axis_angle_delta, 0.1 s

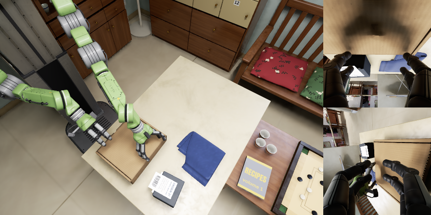R 551 -56 198, 78 7 -62, -61 -6 -79, 24, tips 18 -20 147, 18 20 147, -18 21 146, -18 -20 147. L 711 87 108, 50 6 -86, -10 100 1, 113, tips 19 64 147, 18 -65 147, -18 -64 147, -18 64 147. Base. Camera 960 -91 995, -36 36 -86, 73 68 -2

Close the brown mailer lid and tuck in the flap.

right position: 0.0 0.0 -0.1; gripper: 2.5; thumb: 0.0 0.0 0.0; index: 0.0 0.0 0.0; middle: 0.0 0.0 0.0; ring: 0.0 0.0 0.0
left position: 2.4 0.2 -0.2; rotation: 0.05 -1.00 0.00 2.6; gripper: 11.2; thumb: 0.0 0.0 0.0; index: 0.0 0.0 0.0; middle: 0.0 0.0 0.0; ring: 0.0 0.0 0.0
